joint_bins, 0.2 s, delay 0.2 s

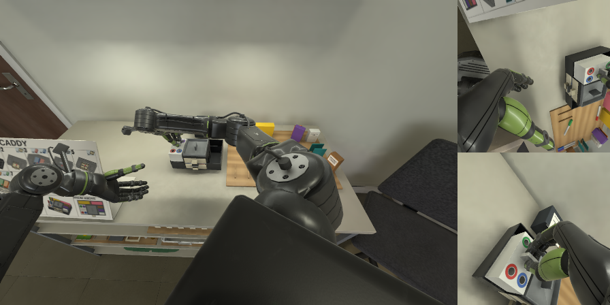R joints 57 44 -56 86 27 -106 76, 535 -392 120, -20 -13 -97, 56 -83 0, 2, tips 16 38 124, 24 56 125, 7 54 125, -10 43 56, -22 42 51. L joints 67 3 -67 67 91 -74 110, 464 -178 178, -46 -85 -24, -28 -12 95, 96, tips 15 12 123, 21 -106 124, 4 -106 125, -13 -107 122, -28 -104 102. Torso joints 451. Base. Head -58 47. Camera 67 -70 620, 36 -58 -73, -85 -53 0

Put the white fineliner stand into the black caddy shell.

127 128 128 127 127 130 128 0 128 128 128 128 128 128 128 128 128 128 128 128 128 128 128 128 128 128 128 128 128 128 255 128 128 128 128 128 128 128 128 128 128 128 128 128 128 128 128 128 128 128 128 128
